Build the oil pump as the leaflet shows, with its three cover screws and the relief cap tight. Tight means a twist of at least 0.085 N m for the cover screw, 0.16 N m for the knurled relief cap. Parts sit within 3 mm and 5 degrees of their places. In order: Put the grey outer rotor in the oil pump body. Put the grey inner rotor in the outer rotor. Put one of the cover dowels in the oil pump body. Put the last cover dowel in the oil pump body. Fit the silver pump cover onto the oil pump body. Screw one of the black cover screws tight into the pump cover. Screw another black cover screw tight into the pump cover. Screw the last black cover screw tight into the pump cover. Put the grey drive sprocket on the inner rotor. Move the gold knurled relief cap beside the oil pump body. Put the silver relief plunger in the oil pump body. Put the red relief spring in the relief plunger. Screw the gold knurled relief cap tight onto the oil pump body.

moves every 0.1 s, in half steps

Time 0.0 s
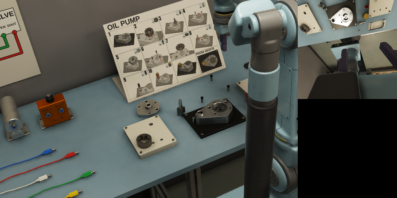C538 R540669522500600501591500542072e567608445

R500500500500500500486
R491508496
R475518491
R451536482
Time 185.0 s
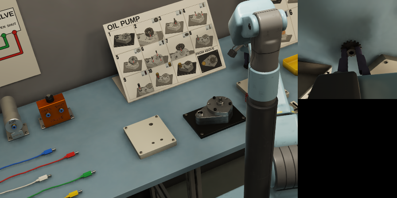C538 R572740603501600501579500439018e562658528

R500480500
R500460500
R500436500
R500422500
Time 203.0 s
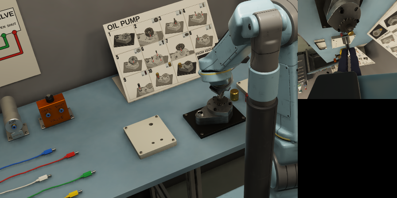C538 R541708525523579557425476562006e562609451

R458494496531492465500
R454494497532492462500
R454492495532492462500
R454492495530494461500
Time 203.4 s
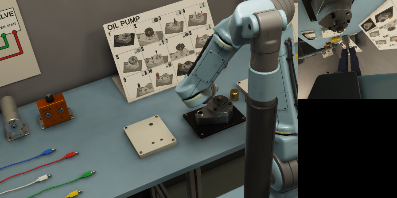C538 R530706524537553576416485551006e553612465

R454500493530496461500
R453512493531498459500
R463528493525500468500
R480550496512500482500e418558553
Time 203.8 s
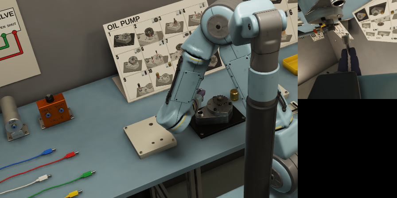C538 R520708523546524586412497548006e531623478

R496554499504500491500e444550548
R500542500
R500526498
hold
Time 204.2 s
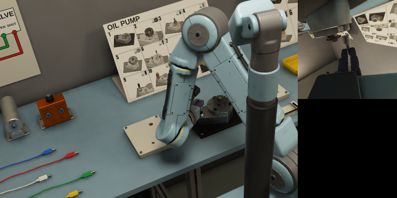C538 R519718522547520586412500548006e522631486

hold
hold
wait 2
R500504500498500502500
R500508502495500503500
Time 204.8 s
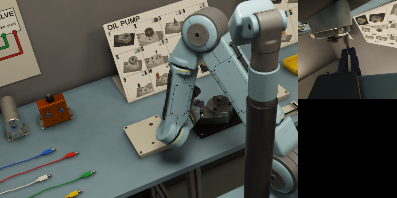C538 R519718522547521586412500548006e523631486

R500510502
R500512500498502500500
R500516500
R500518500500500500500
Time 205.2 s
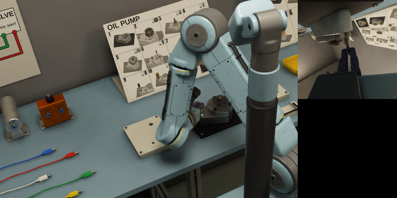C538 R519720523547523585413500548006e521633488

R500520500
R500520500
R500520500
R502516500
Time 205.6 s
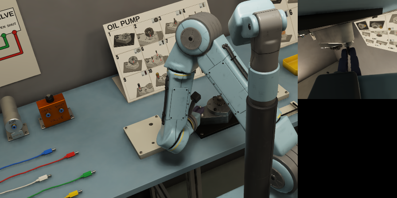C538 R519725523547523585412500548006e518636490

R502510500
hold
hold
R500500500500500500510
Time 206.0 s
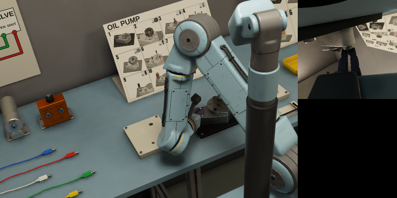C538 R519727523547523585412500548006e517638491

R500500500500500500507
hold
hold
hold
hold
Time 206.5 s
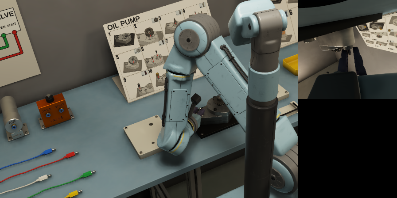C538 R519727523547523585412500548014e517638491

R502484500
R502466500
R502444498
R502426500498500502508e560440455
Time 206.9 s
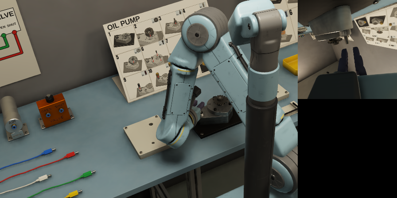C538 R520717523547523585412500548014e522631486

R511422506494502509500e585434452
R524432515488504518500
R540460522478506528500
R549488528470508537500
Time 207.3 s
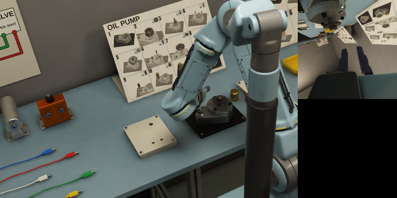C538 R526706526544541579415492552022e543617475

R553504531468510538500
R555506529467512540500
R553508529465514540500
R549508528466514538500
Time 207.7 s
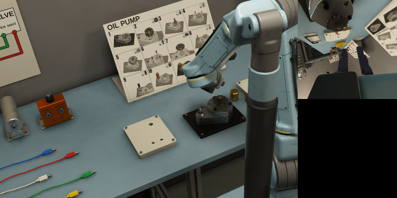C538 R539707533535571561425483563022e559611464

R546506525469514535500
R546504524469516533500
R546504524467518530500
R546504525468518528500
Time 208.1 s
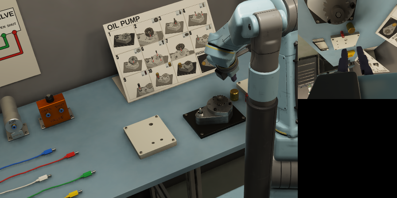C538 R549708538522590538438483576022e566610462

R550504526464520529500
R552506527459522531500
R550518526460522529500
R544534523465518524500
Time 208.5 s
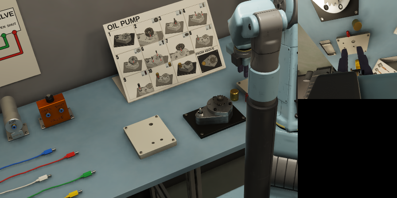C538 R560711544505600508454495589022e575614473

R528552514477512514500
R511562504
R498564500
R498562500500500500500
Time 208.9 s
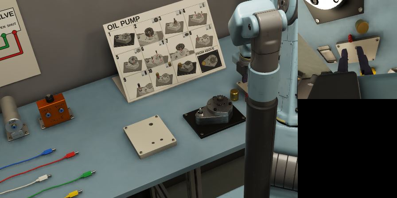C538 R563723545501600501457499591022e580619485

R500550500
R500534498
R500516500
hold
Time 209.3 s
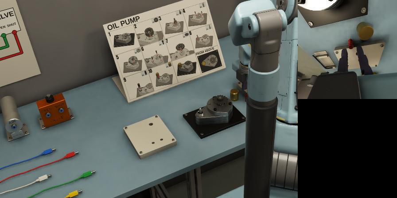C538 R563731545501600501457499591022e581622490

hold
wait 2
R500514500
R500528500
R500530502
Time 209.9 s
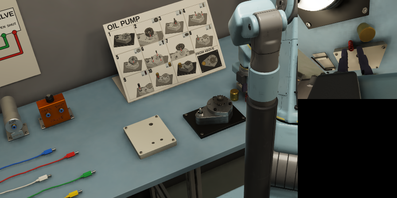C538 R563733545501600501457499590022e581623493

R498524502
R498514502
hold
R500500500
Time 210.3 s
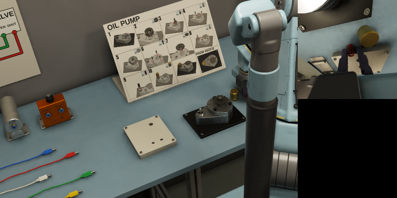C538 R563737546501600501457499590022e581625495

R500500500500500500478
hold
hold
hold
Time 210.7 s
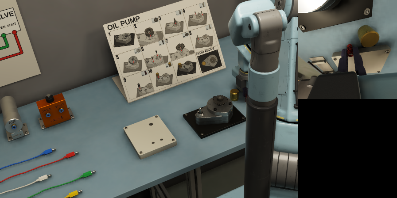C538 R563737546501600501457499590013e581625495

hold
hold
hold
hold
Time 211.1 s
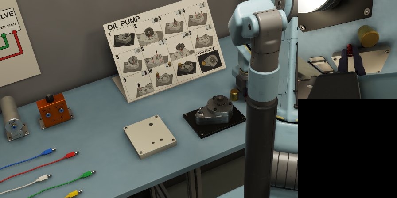C538 R563737546501600501457499590012e581625495

R500482500
R500460500
R500438500
R500424500
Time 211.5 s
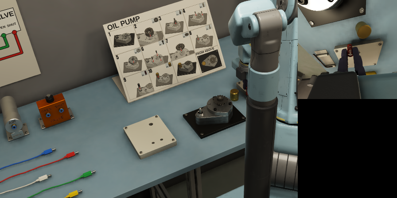C538 R563727546501600501457499590012e581621490

R500418500
R495420497
R478430487500502500500
R456446475500506500500
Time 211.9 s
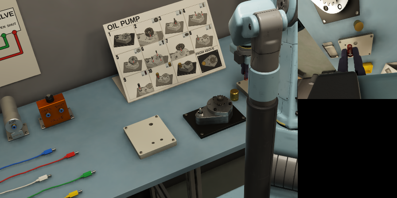C538 R559710544501600502459499591012e578616478

R430470462498508500500
R410490449498510500500
R403500444500512502500
R398502439500512502500
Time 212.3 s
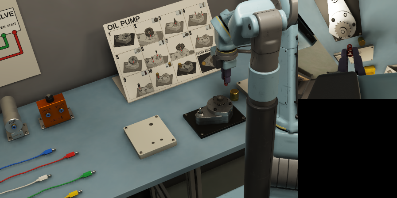C538 R540708533500600501466499594012e571613471

R396502438500512500500
R401506444500512500500
R425528456500508500500e482506519
R453550472500504500500
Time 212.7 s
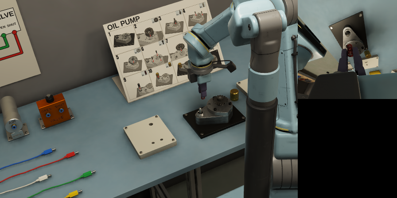C538 R521712522501600501473499596012e564613471

R478548487500502502500
R493532495
R502516500
R502506502
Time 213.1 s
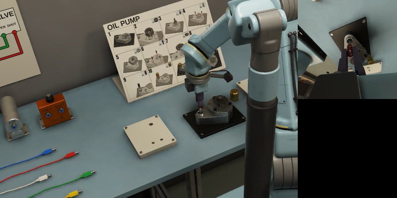C538 R519718521500600501474499596012e563615476

hold
hold
hold
R502502500500500498500
R502508502
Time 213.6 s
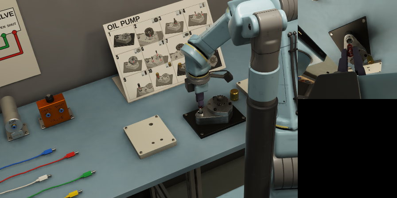C538 R519719521500600501474499596012e563615477

R500512502
R500514500
R500518500
R500520500
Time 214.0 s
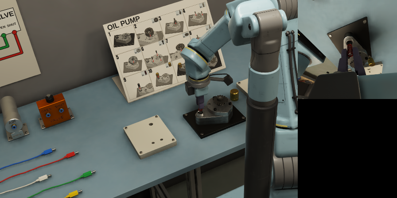C538 R519722521501600501474499596012e562616479

R500520500
R500520500500502498500
R500520500
R500516500500500500500
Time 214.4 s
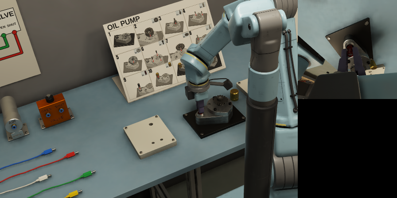C538 R519727521501600501474499597012e561617482

R500508500
hold
hold
hold
R500500500500500500510
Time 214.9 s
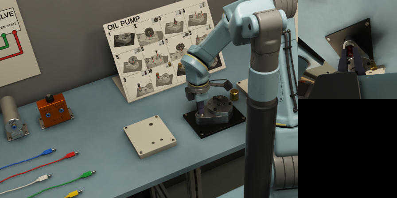C538 R519727521501600501474499597012e561618483

R500500500500500500507
hold
hold
hold
hold
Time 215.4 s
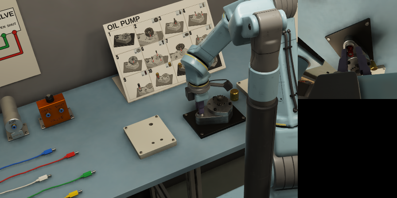C538 R519727521501600501474499597020e561618483

R500486500
R502466500500500500518
R507442504500498500500
R518432512500494500500
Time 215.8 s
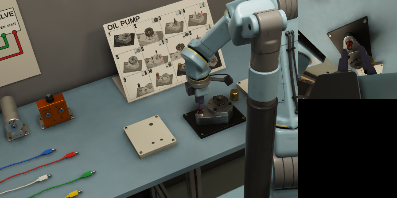C538 R520720521501600501474499596032e562615478

R540448533500484500500
R563476551498476500500
R582492569498472500500
R593498576500468500500
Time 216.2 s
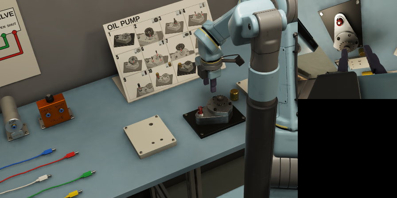C538 R533712532501600501458500591038e569614476

R595502578500464502500
R589508575500466502500
R568532556500474500500
R544558535500484498500
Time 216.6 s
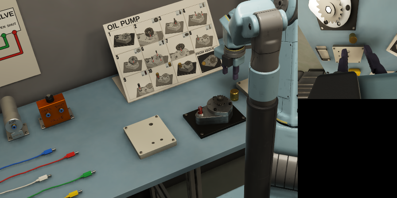C538 R552715547500600501438500579038e578619485

R519568516
R505564503502498500500
R500550500
R498534500
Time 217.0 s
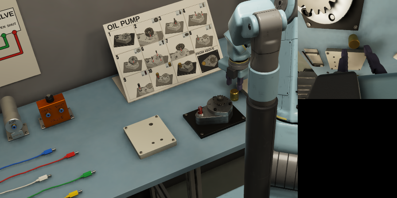C538 R554729549500600501435499576038e581624494

R498518500
hold
hold
hold
hold
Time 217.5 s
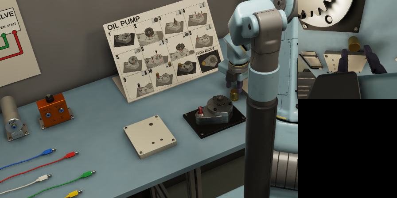C538 R554731549500600501435499576038e580625495

R500512500
R500524500
R500526500
R498520502
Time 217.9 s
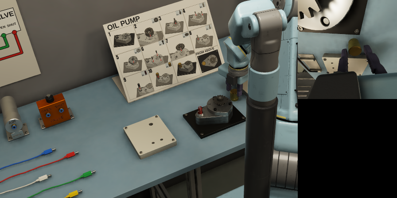C538 R554735549500600501435499576038e580627498

R498512502
hold
hold
R500500500498500500462
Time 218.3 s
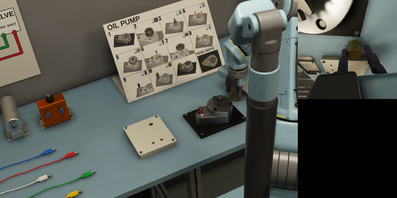C538 R554737549500600501435499576037e580627499

hold
R500500500500500500500
hold
hold
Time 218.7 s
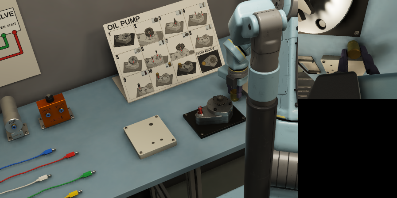C538 R554737549500600501435500576029e580627499

hold
hold
hold
R500480500
R500458500
